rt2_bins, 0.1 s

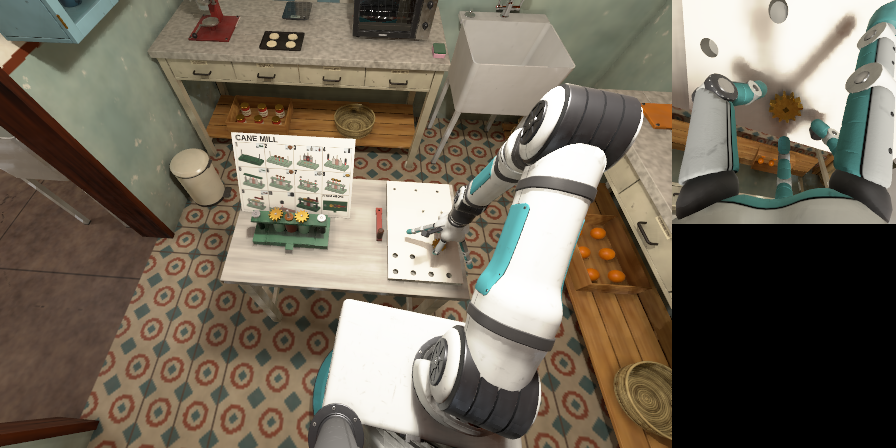R 510 -68 39, 0 0 -100, 92 -40 0, 74, tips 0 -45 147, 109 -35 133, 27 36 146, -27 37 146, -112 -37 130. Base. Camera 8 200 926, 49 10 -87, 20 -98 0

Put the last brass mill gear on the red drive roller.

0 128 128 124 128 128 128 149 128 129 128 128 128 128 128 128 128 128 128 128 128 128 128 128 128 128
